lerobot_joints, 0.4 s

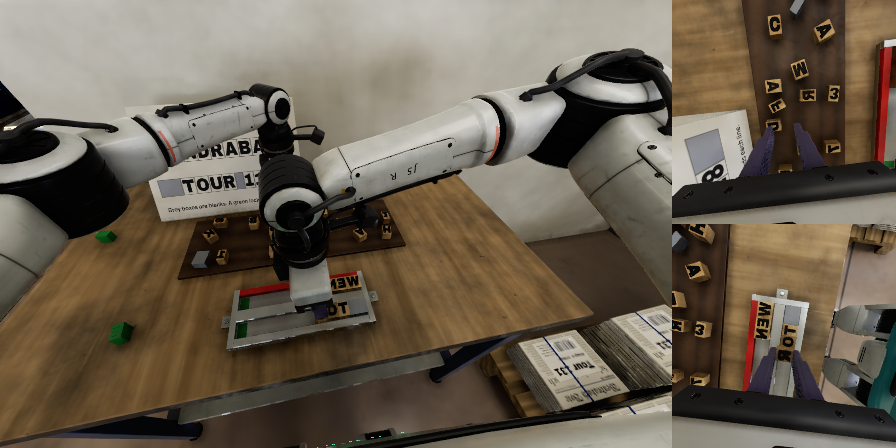R joints 102 11 -100 110 -82 82 4, 338 -3 67, 2 -6 -100, -100 -6 -1, 29. L joints 93 3 -98 44 97 -85 -43, 610 51 66, 4 -2 -100, -99 -10 -3, 37. Torso joints 355. Base. Camera 150 -10 465, 69 -9 -72, -12 -99 0
{"right_j1.pos": 102.5, "right_j2.pos": 11.1, "right_j3.pos": -100.5, "right_j4.pos": 110.5, "right_j5.pos": -81.7, "right_j6.pos": 82.0, "right_j7.pos": 4.1, "right_grip.pos": 23, "left_j1.pos": 93.5, "left_j2.pos": 2.8, "left_j3.pos": -97.6, "left_j4.pos": 43.9, "left_j5.pos": 97.4, "left_j6.pos": -85.0, "left_j7.pos": -43.3, "left_grip.pos": 29, "t1.pos": 355.0, "forward.pos": 0.0, "left.pos": 0.0, "turn_left.pos": 0.0}

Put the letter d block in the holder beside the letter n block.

{"right_j1.pos": 101.7, "right_j2.pos": 5.9, "right_j3.pos": -100.0, "right_j4.pos": 107.2, "right_j5.pos": -82.2, "right_j6.pos": 81.6, "right_j7.pos": 6.4, "right_grip.pos": 18, "left_j1.pos": 91.8, "left_j2.pos": -1.2, "left_j3.pos": -97.3, "left_j4.pos": 34.2, "left_j5.pos": 96.3, "left_j6.pos": -83.9, "left_j7.pos": -48.7, "left_grip.pos": 29, "t1.pos": 355.0, "forward.pos": 0.0, "left.pos": 0.0, "turn_left.pos": 0.0}
